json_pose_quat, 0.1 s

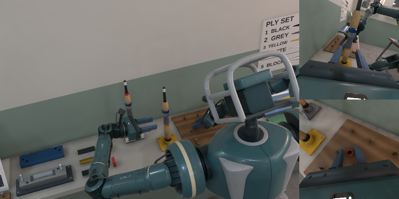R 535 -31 17, 50 50 -71, 71 -70 0, 34. L 483 198 143, 7 -99 -14, -100 -7 0, 42. Base. Camera -699 475 1236, 76 -18 -62, -29 -95 -8
{"right": {"position": [0.535, -0.031, 0.017], "rotation": [0.146, -0.852, -0.356, -0.354], "gripper": 0.034}, "left": {"position": [0.483, 0.198, 0.143], "rotation": [0.447, 0.553, -0.514, 0.481], "gripper": 0.042}, "base": [0.000, 0.000, 0.000]}

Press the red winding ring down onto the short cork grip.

{"right": {"position": [0.534, -0.031, 0.017], "gripper": 0.033}}
